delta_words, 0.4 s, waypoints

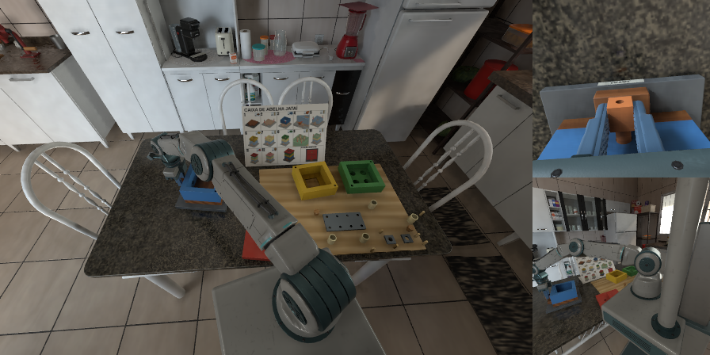R -386 765 610, 0 100 0, 8 0 100, 23. Base. Camera 838, 0 77 64, 100 0 0

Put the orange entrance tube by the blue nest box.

R right 6 tipright 1 close 23 B500500500
